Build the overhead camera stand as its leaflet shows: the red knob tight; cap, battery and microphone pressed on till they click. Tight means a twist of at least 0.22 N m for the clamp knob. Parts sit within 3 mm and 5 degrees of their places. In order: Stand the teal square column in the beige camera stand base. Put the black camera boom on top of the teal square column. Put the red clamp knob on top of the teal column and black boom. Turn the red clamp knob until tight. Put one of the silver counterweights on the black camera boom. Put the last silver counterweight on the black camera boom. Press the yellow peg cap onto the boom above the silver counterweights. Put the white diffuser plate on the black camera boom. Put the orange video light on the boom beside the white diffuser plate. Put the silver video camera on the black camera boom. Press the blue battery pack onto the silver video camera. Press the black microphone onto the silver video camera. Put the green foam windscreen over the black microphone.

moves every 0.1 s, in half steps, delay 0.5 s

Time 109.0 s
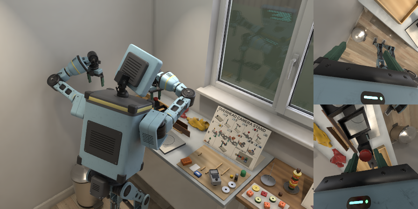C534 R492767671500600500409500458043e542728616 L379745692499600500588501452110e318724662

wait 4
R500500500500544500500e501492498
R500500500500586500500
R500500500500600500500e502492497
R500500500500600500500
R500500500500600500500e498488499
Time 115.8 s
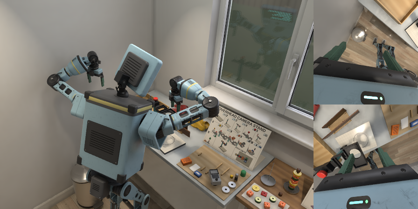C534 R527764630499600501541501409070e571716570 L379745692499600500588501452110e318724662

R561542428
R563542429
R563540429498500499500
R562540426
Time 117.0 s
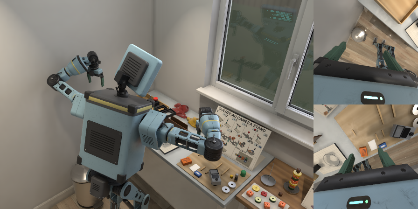C534 R570792580499600501541501409070e563740503 L379745692499600500588501452110e318724662

R561542428e477506477
R561542428e479506478
R561542428e484504484
R560542430e491500492
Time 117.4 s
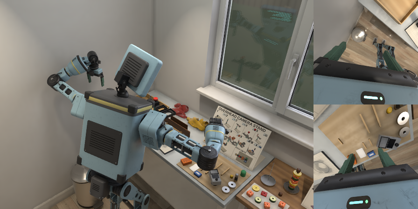C534 R584801564499600500541501409070e554743493 L379745692499600500588501452110e318724662

R556546432e500502500
R553548437498500499500e505508503
R544546450
R532542464
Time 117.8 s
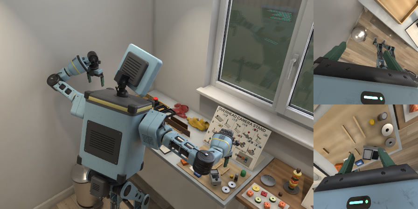C534 R597810548499600501540501409070e550744489 L379745692499600500588501452110e318724661

R516536480
R506526495
R500514500
hold
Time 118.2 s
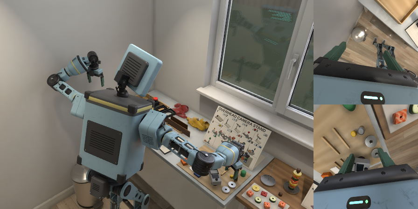C534 R609821534500600500540501408070e550745489 L379745692499600500588501452110e318724662

hold
hold
R500510500
R500522500
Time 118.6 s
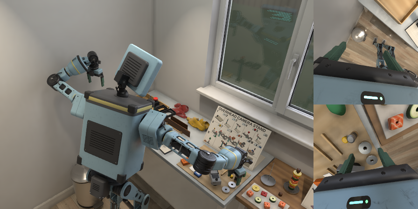C534 R611827532500600500540500408070e552745491 L379745692499600500588501452110e318724662

R502532501500502500500
R500540500
R499538502
R499530502
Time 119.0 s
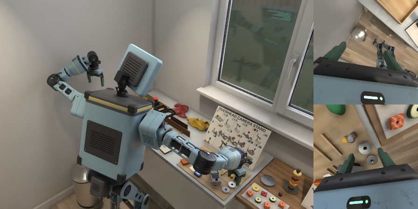C534 R611827532500600500540500408070e552745491 L379745692499600500588501452110e318724662

R500520500
R500514500
R500508500
hold
